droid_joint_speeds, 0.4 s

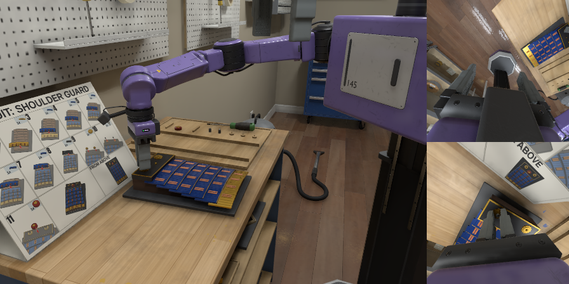R joints 81 31 90 61 55 100 -5, 634 -229 80, 0 0 -100, 8 -100 0, 15. L joints 165 7 22 84 20 -102 53, 485 157 434, 0 0 -100, 0 -100 0, 94. Torso joints 736. Base. Camera 762 610 462, -34 -87 -36, -93 36 1

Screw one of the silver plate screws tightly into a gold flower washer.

[0.00, 0.00, 0.00, 0.00, 0.00, 0.00, -0.01, 0.88, 0.00, 0.00, 0.00, 0.00, 0.00, 0.00, 0.00, 0.00, 0.000, 0.000, 0.000, 0.000]
